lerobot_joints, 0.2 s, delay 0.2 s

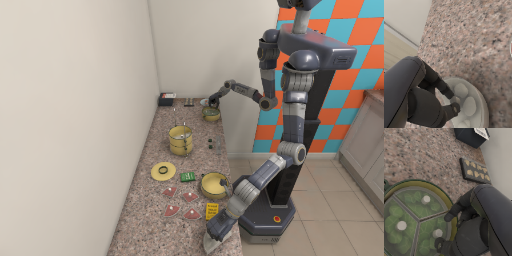R joints 76 -13 -34 104 2 -57 -15, 373 -378 70, 0 0 -100, 87 -50 0, 16, tips 15 25 124, 15 68 125, 6 44 75, -10 40 66, -21 39 60. L joints 82 31 -44 62 31 -50 -17, 417 600 56, 0 0 -100, -86 -51 0, 1, tips 17 -35 124, 16 -57 126, 7 -45 63, -10 -43 56, -22 -42 51. Torso joints 710. Base. Camera 474 1012 872, 4 -81 -58, -100 -3 -3
{"right_j1.pos": 76.0, "right_j2.pos": -13.2, "right_j3.pos": -34.3, "right_j4.pos": 104.1, "right_j5.pos": 1.9, "right_j6.pos": -57.3, "right_j7.pos": -15.5, "right_grip.pos": 16, "right_thumb_x.pos": 14.8, "right_thumb_y.pos": 25.3, "right_thumb_z.pos": 124.2, "right_index_x.pos": 15.2, "right_index_y.pos": 68.1, "right_index_z.pos": 125.1, "right_middle_x.pos": 6.4, "right_middle_y.pos": 43.9, "right_middle_z.pos": 74.6, "right_ring_x.pos": -10.0, "right_ring_y.pos": 39.9, "right_ring_z.pos": 65.8, "right_little_x.pos": -21.3, "right_little_y.pos": 39.0, "right_little_z.pos": 59.8, "left_j1.pos": 81.7, "left_j2.pos": 31.2, "left_j3.pos": -44.3, "left_j4.pos": 62.5, "left_j5.pos": 31.3, "left_j6.pos": -50.4, "left_j7.pos": -16.6, "left_grip.pos": 1, "left_thumb_x.pos": 17.1, "left_thumb_y.pos": -35.3, "left_thumb_z.pos": 124.2, "left_index_x.pos": 15.8, "left_index_y.pos": -57.4, "left_index_z.pos": 125.5, "left_middle_x.pos": 6.8, "left_middle_y.pos": -45.0, "left_middle_z.pos": 63.1, "left_ring_x.pos": -10.0, "left_ring_y.pos": -42.5, "left_ring_z.pos": 56.0, "left_little_x.pos": -21.7, "left_little_y.pos": -41.5, "left_little_z.pos": 50.8, "t1.pos": 709.6, "forward.pos": 0.0, "left.pos": 0.0, "turn_left.pos": 0.0}

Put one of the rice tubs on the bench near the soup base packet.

{"right_j1.pos": 75.9, "right_j2.pos": -13.2, "right_j3.pos": -34.4, "right_j4.pos": 104.1, "right_j5.pos": 1.8, "right_j6.pos": -57.3, "right_j7.pos": -15.4, "right_grip.pos": 17, "right_thumb_x.pos": 14.8, "right_thumb_y.pos": 25.8, "right_thumb_z.pos": 124.1, "right_index_x.pos": 15.1, "right_index_y.pos": 68.3, "right_index_z.pos": 125.1, "right_middle_x.pos": 6.4, "right_middle_y.pos": 43.9, "right_middle_z.pos": 74.0, "right_ring_x.pos": -10.0, "right_ring_y.pos": 39.9, "right_ring_z.pos": 65.7, "right_little_x.pos": -20.8, "right_little_y.pos": 39.4, "right_little_z.pos": 58.9, "left_j1.pos": 81.5, "left_j2.pos": 31.1, "left_j3.pos": -44.2, "left_j4.pos": 61.2, "left_j5.pos": 31.6, "left_j6.pos": -49.2, "left_j7.pos": -17.3, "left_grip.pos": 1, "left_thumb_x.pos": 16.1, "left_thumb_y.pos": -51.2, "left_thumb_z.pos": 118.2, "left_index_x.pos": 19.2, "left_index_y.pos": -41.0, "left_index_z.pos": 119.0, "left_middle_x.pos": 6.7, "left_middle_y.pos": -44.8, "left_middle_z.pos": 63.7, "left_ring_x.pos": -10.2, "left_ring_y.pos": -42.7, "left_ring_z.pos": 55.8, "left_little_x.pos": -21.2, "left_little_y.pos": -41.2, "left_little_z.pos": 51.1, "t1.pos": 709.6, "forward.pos": 0.1, "left.pos": 0.1, "turn_left.pos": 0.0}
